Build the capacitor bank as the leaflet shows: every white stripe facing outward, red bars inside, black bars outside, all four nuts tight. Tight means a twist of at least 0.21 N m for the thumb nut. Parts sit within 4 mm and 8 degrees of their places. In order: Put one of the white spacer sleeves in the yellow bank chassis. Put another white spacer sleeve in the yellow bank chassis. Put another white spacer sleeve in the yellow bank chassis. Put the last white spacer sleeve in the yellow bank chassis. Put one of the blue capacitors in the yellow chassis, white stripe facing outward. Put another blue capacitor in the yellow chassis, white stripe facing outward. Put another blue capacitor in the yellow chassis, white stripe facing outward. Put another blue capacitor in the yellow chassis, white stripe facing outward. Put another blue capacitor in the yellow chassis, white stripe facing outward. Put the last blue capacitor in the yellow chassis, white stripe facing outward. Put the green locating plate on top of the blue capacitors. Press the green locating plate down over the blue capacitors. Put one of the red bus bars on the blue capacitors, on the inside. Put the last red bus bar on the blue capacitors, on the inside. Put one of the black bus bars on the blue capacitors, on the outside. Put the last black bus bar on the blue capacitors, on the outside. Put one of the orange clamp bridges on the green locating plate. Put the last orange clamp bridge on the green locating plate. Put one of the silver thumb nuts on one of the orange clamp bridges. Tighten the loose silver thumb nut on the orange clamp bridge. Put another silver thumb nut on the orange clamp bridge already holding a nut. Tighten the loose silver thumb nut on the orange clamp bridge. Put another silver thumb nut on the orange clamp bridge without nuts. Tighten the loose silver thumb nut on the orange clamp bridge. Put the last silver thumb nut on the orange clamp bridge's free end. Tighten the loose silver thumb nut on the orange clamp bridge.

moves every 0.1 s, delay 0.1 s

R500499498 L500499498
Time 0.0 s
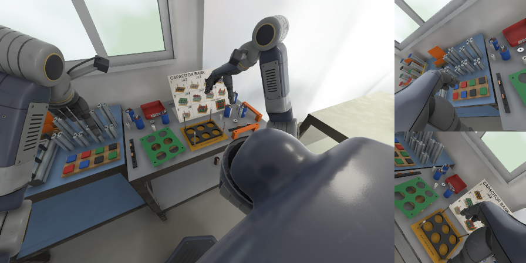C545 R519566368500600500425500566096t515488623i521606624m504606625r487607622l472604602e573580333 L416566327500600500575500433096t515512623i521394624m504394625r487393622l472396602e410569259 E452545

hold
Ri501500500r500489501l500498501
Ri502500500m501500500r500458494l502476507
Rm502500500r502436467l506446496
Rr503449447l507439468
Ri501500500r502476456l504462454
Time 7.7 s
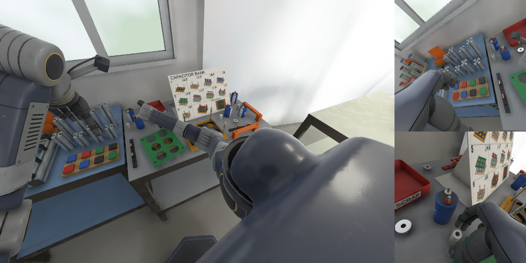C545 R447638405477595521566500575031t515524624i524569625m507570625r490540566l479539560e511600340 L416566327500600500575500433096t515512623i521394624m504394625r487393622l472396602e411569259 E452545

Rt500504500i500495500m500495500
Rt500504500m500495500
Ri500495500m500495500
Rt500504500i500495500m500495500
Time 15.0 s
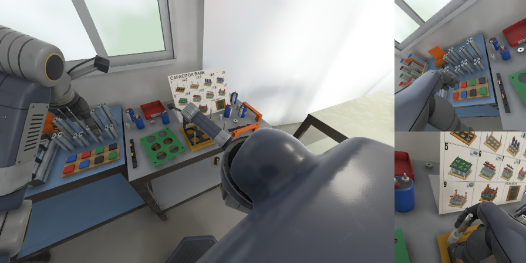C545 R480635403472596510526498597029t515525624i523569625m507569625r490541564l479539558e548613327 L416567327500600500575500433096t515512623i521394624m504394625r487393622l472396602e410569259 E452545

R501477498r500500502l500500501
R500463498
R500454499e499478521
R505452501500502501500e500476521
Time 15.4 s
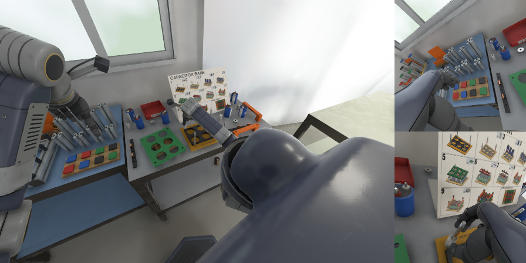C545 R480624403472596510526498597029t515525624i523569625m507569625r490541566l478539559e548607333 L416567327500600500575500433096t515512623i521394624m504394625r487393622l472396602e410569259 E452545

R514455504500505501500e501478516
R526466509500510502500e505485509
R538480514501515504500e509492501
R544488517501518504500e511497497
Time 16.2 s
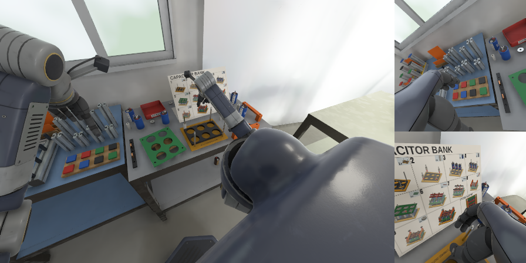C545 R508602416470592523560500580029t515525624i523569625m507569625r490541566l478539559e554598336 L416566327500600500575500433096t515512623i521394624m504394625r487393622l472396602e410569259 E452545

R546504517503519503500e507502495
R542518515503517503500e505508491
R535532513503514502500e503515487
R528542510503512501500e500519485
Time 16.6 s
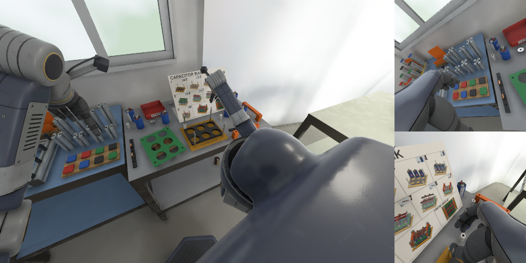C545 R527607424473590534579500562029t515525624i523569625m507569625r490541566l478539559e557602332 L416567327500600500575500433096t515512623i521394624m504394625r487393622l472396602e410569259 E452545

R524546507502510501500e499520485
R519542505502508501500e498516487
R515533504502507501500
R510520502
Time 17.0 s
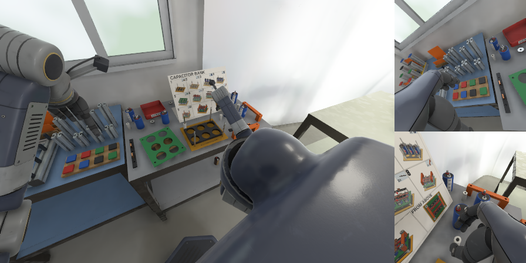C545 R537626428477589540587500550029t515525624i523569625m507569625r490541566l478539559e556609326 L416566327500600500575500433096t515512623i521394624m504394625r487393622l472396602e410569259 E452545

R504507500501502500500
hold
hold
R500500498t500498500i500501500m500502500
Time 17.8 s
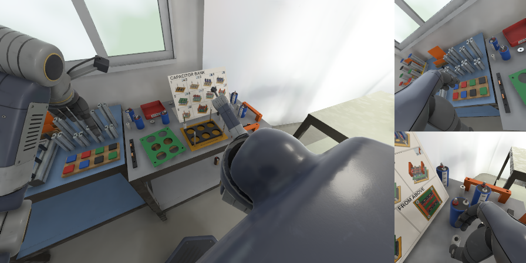C545 R539636429478588542588500547036t515522624i523572625m507572625r490541566l478539559e555612324 L416567327500600500575500433096t515512623i521394624m504394625r487393622l472396602e410569259 E452545

R500509498
hold
R500499498
hold
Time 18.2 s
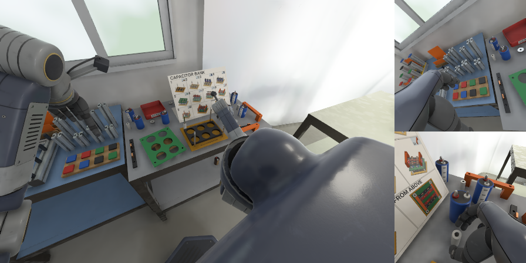C545 R539639429478588542588500547036t515522624i523572625m507573625r490541566l478539559e555613323 L416567327500600500575500433096t515512623i521394624m504394625r487393622l472396602e410569259 E452545

R500499499t500504500i500497500m500496500
Ri500496500m500495500
Rt500504500
Rt500503500i500496500m500495500
Rt500503500i500496500m500495500
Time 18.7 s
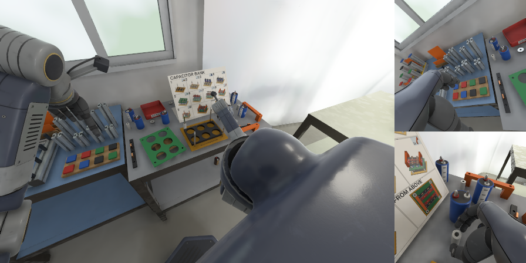C545 R539639429478588542588500547028t515525624i523568625m507568625r490541566l478539559e555613323 L416567327500600500575500433096t515512623i521394624m504394625r487393622l472396602e410569259 E452545

Rm500495500
Rt500503500i500496500m500495500
Rt500503500i500496500m500495500
Rt500503500m500495500
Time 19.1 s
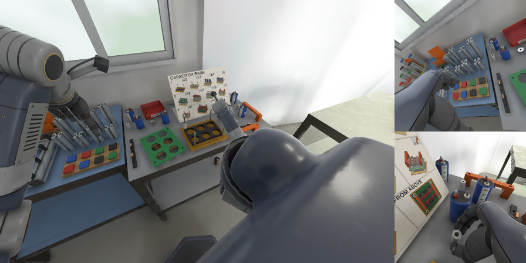C545 R539639429478588542588500547019t515528624i523564625m507562625r490541566l478539559e555613323 L416567327500600500575500433096t515512623i521394624m504394625r487393622l472396602e410569259 E452545

Rt500503500i500496500m500495500
Rt500501500i500496500m500497500
Rt500499500i500496500m500500499
Rm499501499
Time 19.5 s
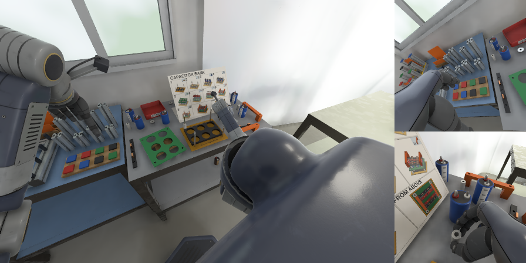C545 R539638429478588542588500547014t515529624i524560625m507558626r490541566l478539559e555613323 L416567327500600500575500433096t515512623i521394624m504394625r487393622l472396602e410569259 E452545

Rt500507499i500499500m499496499
Rt501514497i499497499m499493498r500500497l501500498
Rt501511498i499498499m500495499
Rt500507498r500500497l501501497
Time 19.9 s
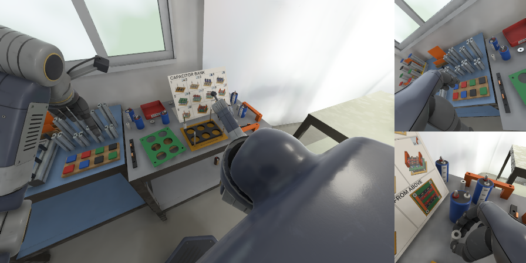C545 R539638429478588542588500547012t515531624i524559626m506557625r490541564l479539558e555613323 L416567327500600500575500433096t515512623i521394624m504394625r487393622l472396602e410569259 E452545

Rt500508498i499495498m500495498r500500497l501500497
Rt500509497
R500497499t500510497i499494498r500500497l500500498
R499488498t500511497r500501497l500500498
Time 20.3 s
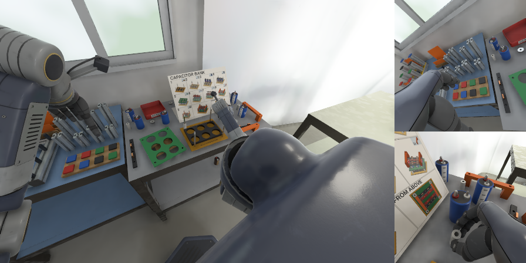C545 R539638429478588542588500547011t515531624i523559625m506556625r490540561l479539555e555613323 L416567327500600500575500433096t515512623i521394624m504394625r487393622l472396602e410569259 E452545

R498477497500498500500m500495497l500500498e505492506
R491465494500493500500t501511497m500494497r500501497l500501498e508490506
R484457491500487500500e509489506
R479453490500483500500r500501498l500501499e509487507
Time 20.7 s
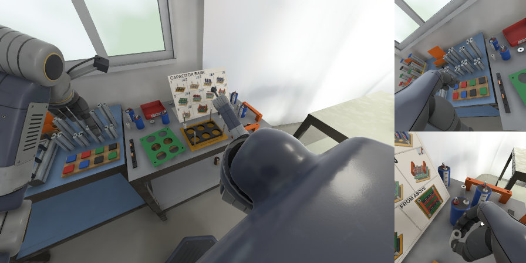C545 R536627427475588540584500554011t515532624i523559625m506556625r490541558l479540553e558609325 L416566327500600500575500433096t515512623i521394624m504394625r487393622l472396602e410569259 E452545

R477451490500482500500t501513496i499493498m499493497l500501499e508484510
R476453490500482500500t501514496r500501499e506482512
R477458491500482500500t501515495i499492497m499492496l500501499e505482512
R482475493500486501500m500493497
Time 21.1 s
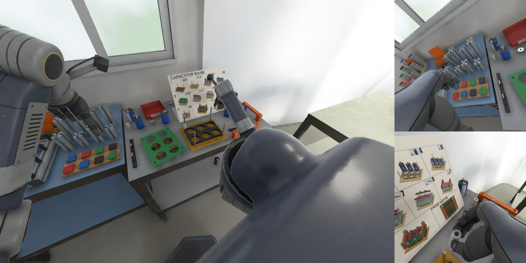C545 R526607423466588532567499574010t516532624i523559625m506556625r490542556l478541551e561602329 L416566327500600500575500433096t515512623i521394624m504394625r487393622l472396602e410569259 E452545

R487494495500491501500i499491497m500492497
R493502497500495500500
hold
hold
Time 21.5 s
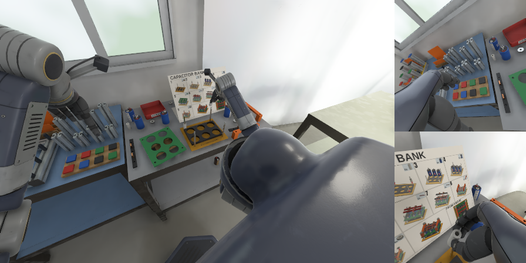C545 R521604422462588527558500582010t516532624i524559625m506555625r490543556l478542551e561602330 L416566327500600500575500433096t515512623i521394624m504394625r487393622l472396602e410569259 E452545

hold
hold
R500500499500500495500
R499502500499500489500
R498503500498500487500
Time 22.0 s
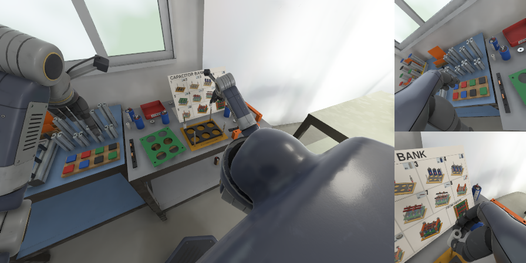C545 R521605422466590527558497582010t516532624i524559625m506555625r490543556l478542551e560601331 L416566327500600500575500433096t515512623i521394624m504394625r487393622l472396602e410569259 E452545

R499502499498500488500
R500503498498500492500
R500504499
R500504499
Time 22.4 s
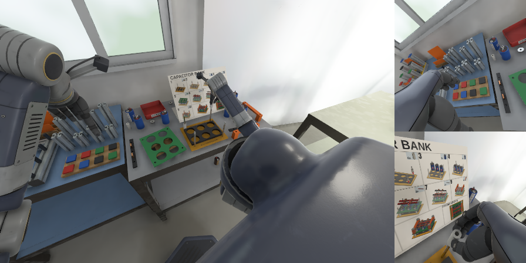C545 R521607422480595524557491582010t516532624i524559625m506555625r490543556l478542551e560599333 L416566327500600500575500433096t515512623i521394624m504394625r487393622l472396602e410569259 E452545

R500504499
R500504498
R500504498
hold
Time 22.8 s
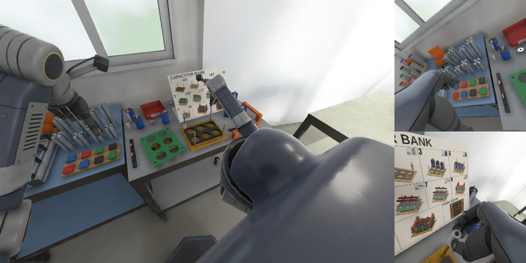C545 R521609422480595524557491582010t516532624i524559625m506555625r490543556l478542551e559600332 L416566327500600500575500433096t515512623i521394624m504394625r487393622l472396602e410569259 E452545

hold
hold
R500511499e501504496
R500524499e500510492
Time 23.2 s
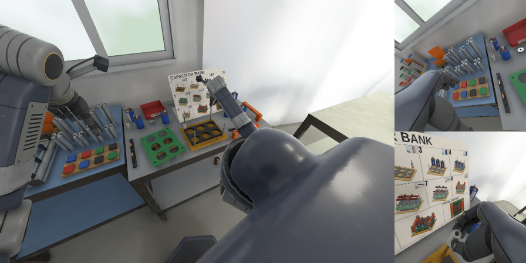C545 R521610422480595524557491582010t516532624i524559625m506555625r490543556l478542551e559601331 L416566327500600500575500433096t515512623i521394624m504394625r487393622l472396602e410569259 E452545

R500531498e499515489
R500533498t501514496m499492495e498516488
R500534498e497515488
R500534498e496514488
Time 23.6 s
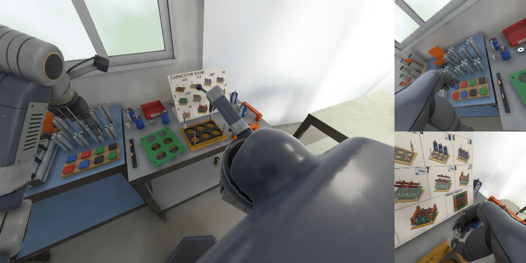C545 R521624422480595524557491582010t516532624i524559625m506555625r490543556l478542551e559607326 L416566327500600500575500433096t515512623i521394624m504394625r487393622l472396602e410569259 E452545

R500530498e496512490
R500524499i498490497m501496499
R500513499
hold
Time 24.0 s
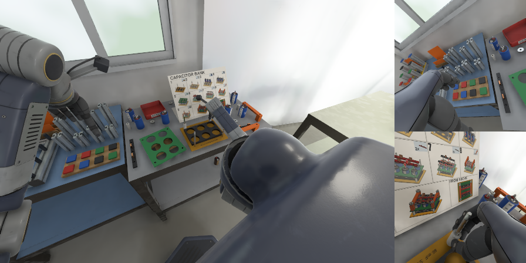C545 R521636422480595524557491582007t516533624i525559626m506551623r490543556l478542551e558611323 L416567327500600500575500433096t515512623i521394624m504394625r487393622l472396602e410569259 E452545

hold
Rt500514496i497489496m500498499
R500500499500500500500
hold
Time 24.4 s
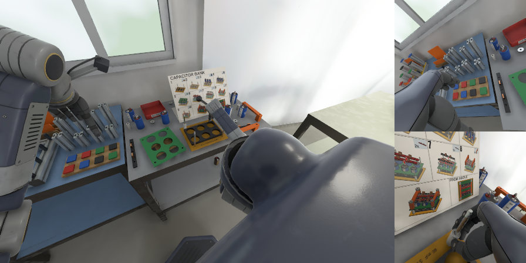C545 R521636422480595525557491582007t516533624i525559626m506551623r490543556l478542551e558612323 L416567327500600500575500433096t515512623i521394624m504394625r487393622l472396602e410569259 E452545

hold
hold
R500499499
hold
hold
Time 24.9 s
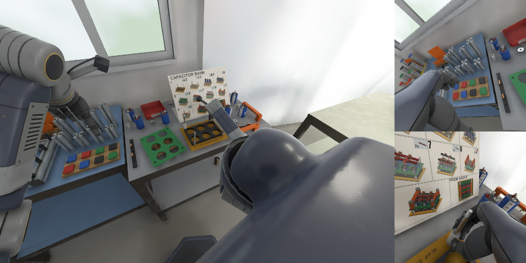C545 R521636422480595524557491582007t516533624i524559626m506551623r490543556l478542551e558612323 L416566327500600500575500433096t515512623i521394624m504394625r487393622l472396602e410569259 E452545

Rm500499500
R500499499
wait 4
Rt500508498i498493498m499500500
R499501499t500501500i500499500m500499500
R498502500t500499500i500501500m500502500
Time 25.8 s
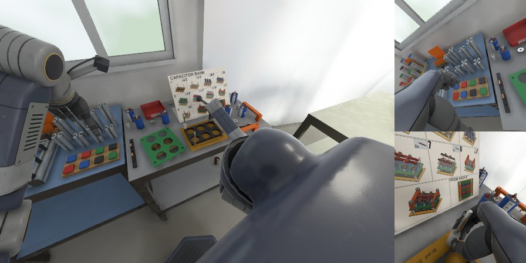C545 R521636422480595524557491582008t516532624i524560626m506551623r490543556l478542551e558611323 L416567327500600500575500433096t515512623i521394624m504394625r487393622l472396602e410569259 E452545

Rt500498500i500503500m501503500
Rt500497499i500504499m500505500
Rt500493500i500507500m500512501r500499502l500499501 L500500499
Rt500491500i500507500m500518502r500499504l500499504
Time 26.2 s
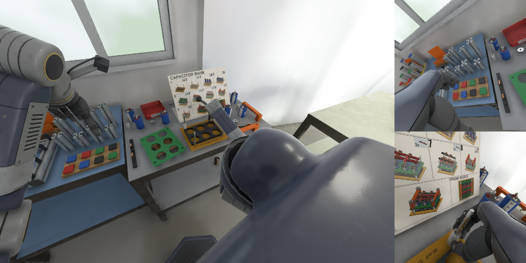C545 R521637422480595524557491582017t516528624i524564625m506556623r490542556l478541551e557612323 L416567327500600500575500433096t515512623i521394624m504394625r487393622l472396602e410569259 E452545

R500498498t500494500m500514501l500499503
Rt500499500i499502500m500506501r500499506l501499505
Rt500502500
Rr500499505l500500503
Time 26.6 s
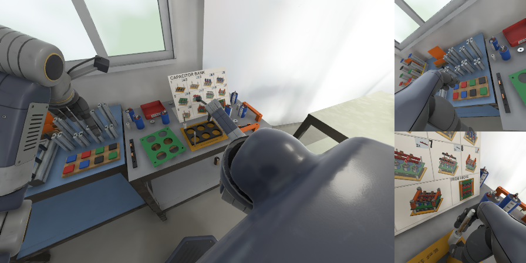C545 R521637422480595524557491582031t516523624i524569626m506569625r490541563l478540556e557612323 L416567327500600500575500433096t515512623i521394624m504394625r487393622l472396602e410569259 E452545

Rr500500502l500500502
R500493499r500500502
R500480498
R499466497l501500501
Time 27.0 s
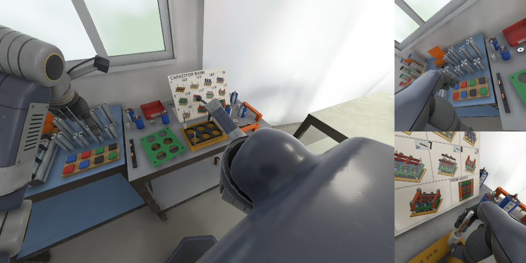C545 R521633422480595524557491582029t516525624i524569626m506569625r490540566l478540558e558611324 L416567327500600500575500433096t515512623i521394624m504394625r487393622l472396602e410569259 E452545

R499455497e504481516
R499448498e505476519
R500446499l500499501e503473520
R501446499e501472520
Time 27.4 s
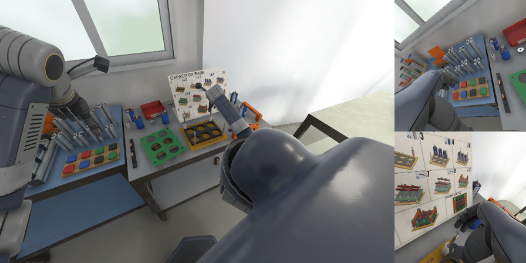C545 R520612422480595525557491582029t516525624i524569626m506569625r490540566l479539559e559601331 L416567327500600500575500433096t515512623i521394624m504394625r487393622l472396602e410569259 E452545

R501446498e501471519
R500446498e499470519
R500447499e496468519
R500452500e496469516
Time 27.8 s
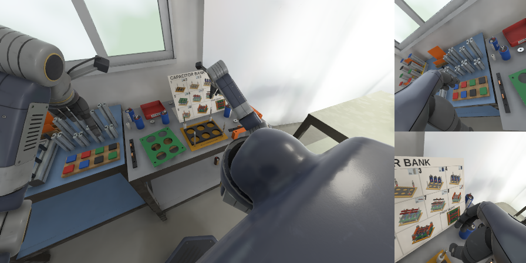C545 R521589422480595525557491582029t516525624i524569626m506569625r490540566l479539560e559588339 L416567327500600500575500433096t515512623i521394624m504394625r487393622l472396602e410569259 E452545

R500462499e496475512
R500474498e498483507
Re499492503
hold
